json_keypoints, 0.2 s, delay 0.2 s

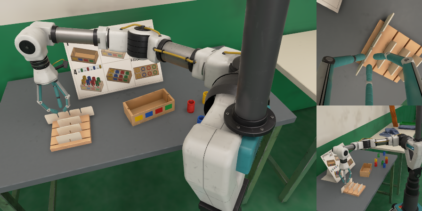R 705 -38 80, -1 0 -100, -73 69 1, 22, tips 0 -17 200, 15 9 200, -15 8 200. Base. Camera -19 341 713, 41 -62 -67, -85 -52 -3
{"arm": {"points": [706.3, -37.9, 199.8, 720.3, -52.8, 79.7, 689.7, -23.8, 79.9], "thumb": [0.0, -17.5, 199.8], "index": [15.2, 8.6, 199.6], "middle": [-15.2, 8.5, 199.8]}, "base": [0.0, 0.0, 0.000]}

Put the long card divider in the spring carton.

{"arm": {"points": [706.6, -38.0, 192.5, 721.5, -52.2, 72.4, 691.0, -23.7, 72.5], "thumb": [0.0, -17.7, 199.9], "index": [15.4, 8.7, 199.9], "middle": [-15.1, 8.3, 199.9]}, "base": [-0.1, 0.1, 0.000]}
